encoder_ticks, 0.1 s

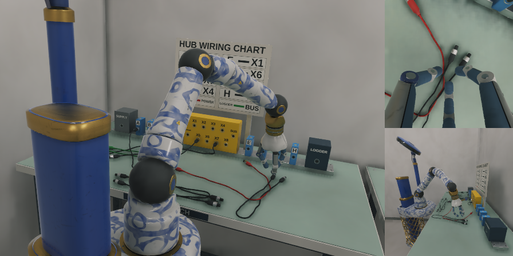R joints -16 37 -44 94 39 50 48, 597 -120 65, 25 0 -97, 1 -100 0, 28, tips 0 -22 146, 19 11 147, -19 11 147. Torso joints 472. Base. Camera -480 -447 545, 80 51 -31, 55 -83 6
1863,2466,1552,3112,2496,2616,2591,28,0,-22,146,19,11,147,-19,11,147,472,0,0,2048

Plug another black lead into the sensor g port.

1867,2473,1557,3107,2499,2615,2587,28,0,-23,146,19,11,147,-19,11,146,472,0,0,2048
